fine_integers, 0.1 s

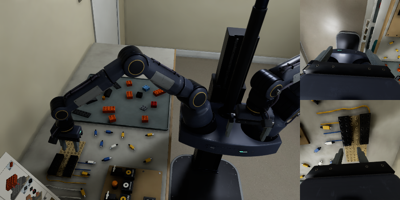R 310 -687 69, 0 0 -100, 0 -100 0, 44. L 308 -21 264, 0 0 -100, 0 -100 0, 110. Base. Camera 945 -304 906, -77 -7 -64, -12 99 4
30957,-68739,6905,-31395,64,9,4361,30837,-2088,26406,-31399,-1,30,11000,0,0,0

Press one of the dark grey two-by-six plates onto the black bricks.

29005,-69102,6988,-31368,1023,25,4361,30857,-2101,26391,-31410,-3,5,11000,-24,1,6
